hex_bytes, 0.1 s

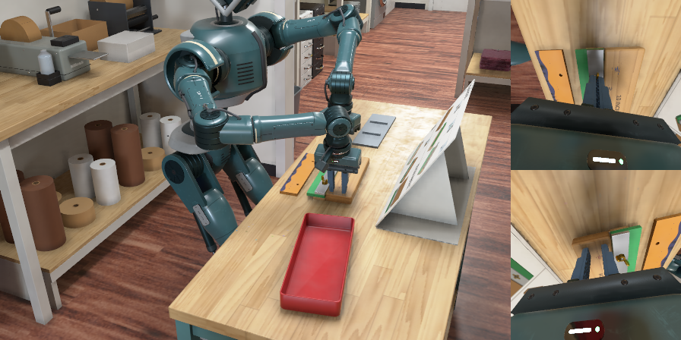R 199 722 1283, 8 98 20, -93 0 36, 22. L 223 707 1469, 0 100 0, 81 0 -59, 2. Base. Camera 760, -1 46 89, 100 3 0

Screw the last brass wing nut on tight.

800800800800800800CD98007FD814800800800FF6800800800
